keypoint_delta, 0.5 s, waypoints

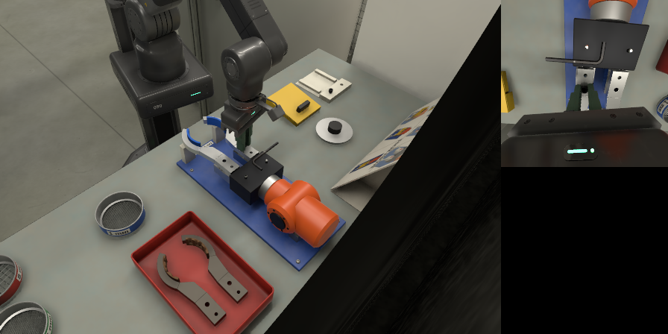R -5 624 611, -1 100 0, -58 0 -82, 12. Base. Camera 723, 1 76 65, 100 -2 0

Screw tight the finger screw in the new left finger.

R501500500506499514493499487
